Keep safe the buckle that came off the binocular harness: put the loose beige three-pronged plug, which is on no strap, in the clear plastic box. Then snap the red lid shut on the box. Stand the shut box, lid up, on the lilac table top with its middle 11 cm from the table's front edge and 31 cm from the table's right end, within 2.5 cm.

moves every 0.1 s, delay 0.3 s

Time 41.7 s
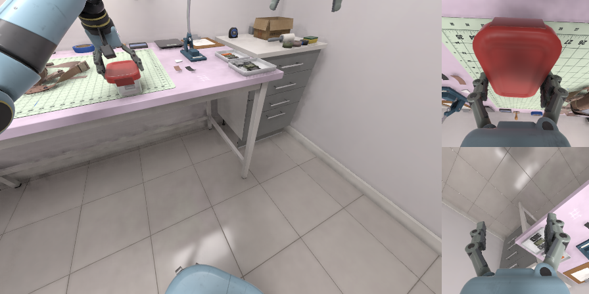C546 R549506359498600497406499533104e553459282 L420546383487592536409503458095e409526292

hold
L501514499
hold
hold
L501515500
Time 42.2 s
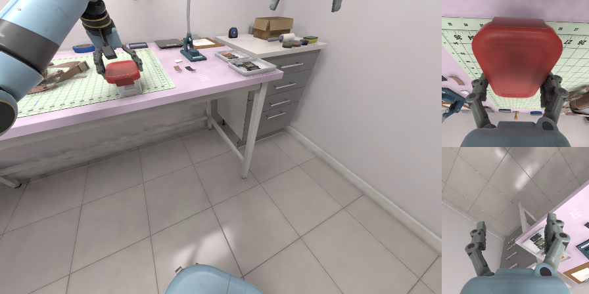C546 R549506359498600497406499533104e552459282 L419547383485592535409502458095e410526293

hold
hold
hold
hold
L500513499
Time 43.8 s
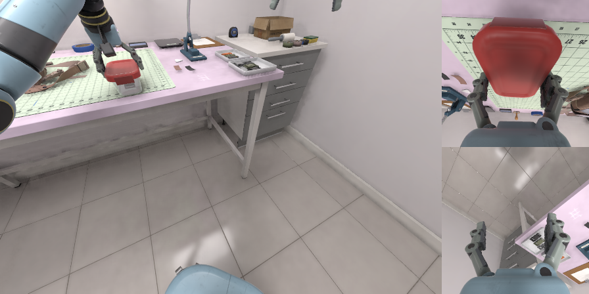C546 R549506359498600497406500533104e553459282 L420545382487593536409503458095e409526293

L500498500
hold
hold
hold
L506497502500501500500
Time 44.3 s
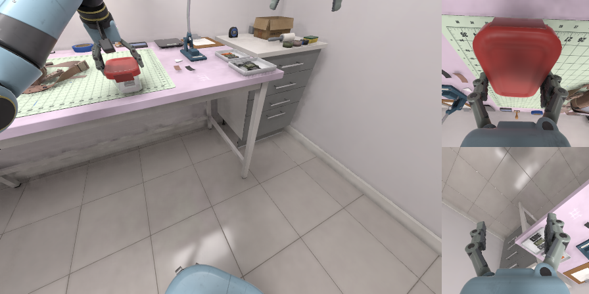C546 R549506359498600497406500533104e553459282 L421543383487593535409503458095e410525293

L512494505500502500500
L517493506500503500500
L518493506500504500500
L519493507501504500500
L519494508501504500500
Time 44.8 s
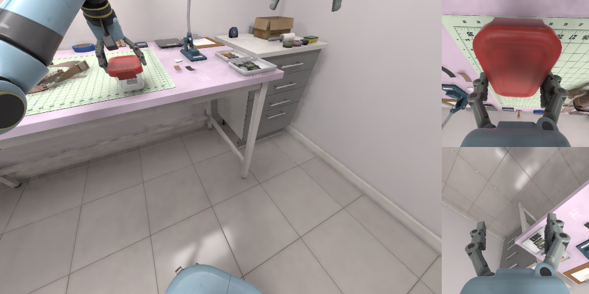C546 R549506359498600497406500533104e553459282 L425542384488593536408503460095e414525296

L522495509500505500500
L523496509500506500500
L524497509501507500500
L525499510501507500500
L526499511500508500500
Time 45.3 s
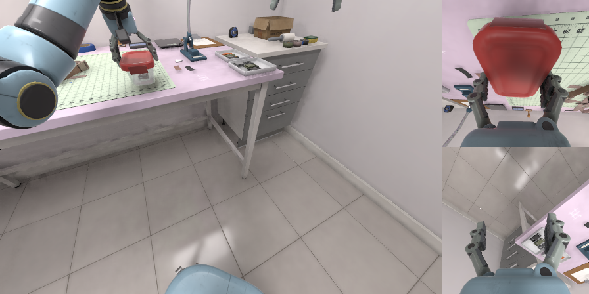C546 R549506359498600497406500533104e553459282 L434539389490593536405503467095e422525299

L527499512500508500500
L528499512500508500500
L529499511501509500500
L529499511501510500500
L530500511500509499500
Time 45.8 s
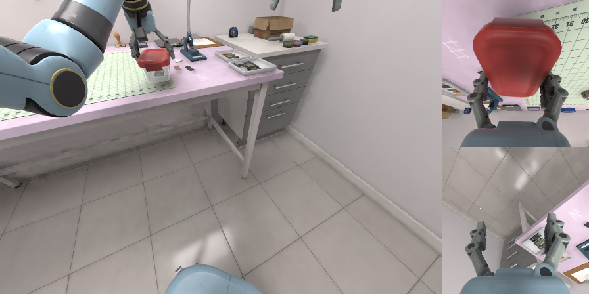C546 R549506359498600497406500533104e553459282 L449539395496593537402503482095e436522304

L530499512500509499500
L530500512501509500500
L529500512501509500500
L528499511501508500500
L526499510500507500500
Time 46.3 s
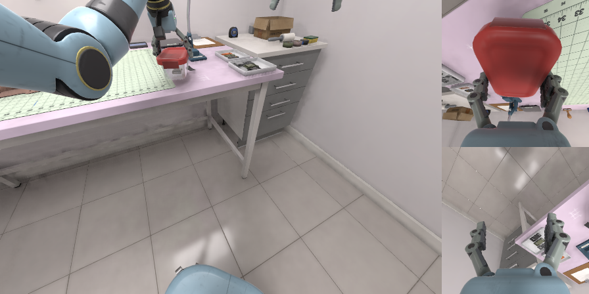C546 R549506359498600497406500533104e553459282 L465540402503593538400503499095e447517308

L525500510500506500500
L524500510500506500500
L523501510501506499500
L522502509501505499500
L521504508501504500500
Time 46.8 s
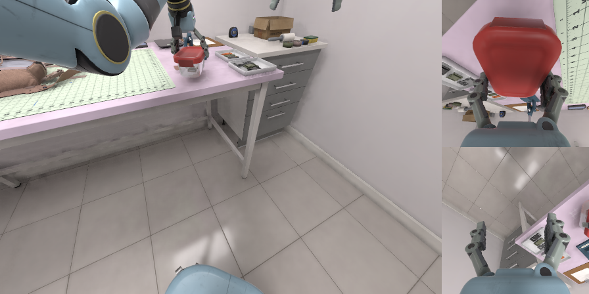C546 R549506359498600497406500533104e553459282 L479540408507593537401503512095e456508312

L519504508500503500500
L517505508500503500500
L515504508500503500500
L512504506
L507501503501501499500
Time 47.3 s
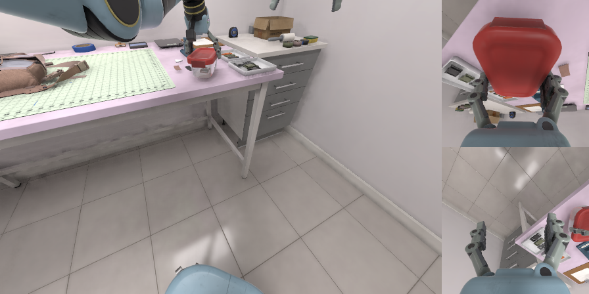C546 R549506359498600497406500533104e553459282 L490543412510593536402503520095e463497315

L503500501
L500499500500500500500
L499499500
hold
hold
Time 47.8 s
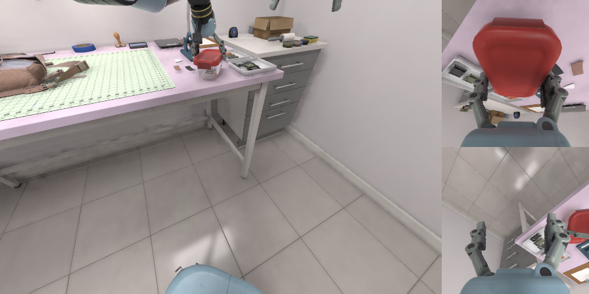C546 R549506359498600497406500533104e553459282 L493544414512592537403503522095e465491316

hold
L500500499
L500501499
L500501499
L500501499
L500501500
